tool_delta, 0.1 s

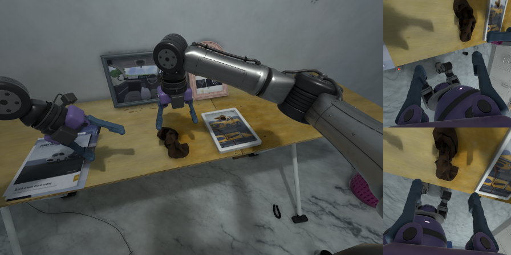R -46 349 393, 0 100 1, 96 0 27, 100. L -237 346 303, 48 85 23, 77 -53 36, 100. Camera 501, 0 69 72, 100 0 0

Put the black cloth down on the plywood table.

R497501496500499500500 L500500501
